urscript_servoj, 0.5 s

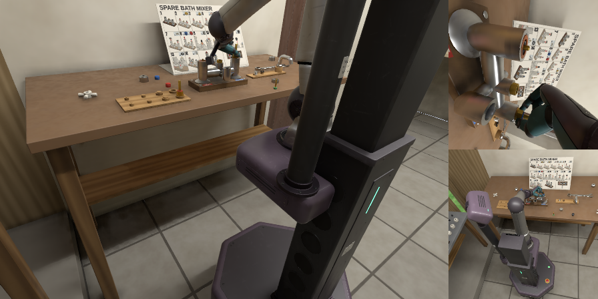R joints -5 8 6 117 -89 48 46, 523 -93 955, 9 -86 -50, 99 11 0, 6, tips 14 31 124, 16 59 125, 6 45 63, -10 42 56, -22 41 51. Torso joints 511. Base. Camera -298 524 1151, 69 -50 -53, -56 -83 5
servoj([-0.0872, 0.1394, 0.1120, 2.0370, -1.5517, 0.8456, 0.8004])
rq_move(239)
set_thumb([0.014, 0.031, 0.124])
set_index([0.016, 0.059, 0.125])
set_middle([0.006, 0.045, 0.063])
set_ring([-0.010, 0.042, 0.056])
set_little([-0.022, 0.041, 0.051])
set_torso([0.511])
set_base([0.000, 0.000, 0.0000])

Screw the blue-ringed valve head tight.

servoj([-0.1361, 0.2657, 0.1238, 1.8774, -1.3869, 1.1221, 0.7977])
rq_move(255)
set_thumb([0.022, 0.076, 0.100])
set_index([0.024, 0.021, 0.102])
set_ring([-0.011, 0.044, 0.056])
set_little([-0.022, 0.042, 0.051])
set_base([0.000, 0.000, -0.0003])
